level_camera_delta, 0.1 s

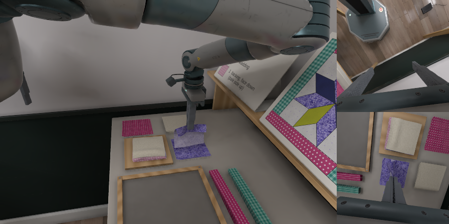R 89 481 713, 0 100 0, -20 0 98, 2. L -603 404 767, 0 100 0, -99 0 15, 128. Base. Camera 598, 1 51 86, 100 -1 0

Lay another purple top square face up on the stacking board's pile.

R500489504500500500501 L500500500500500500500 B500500500
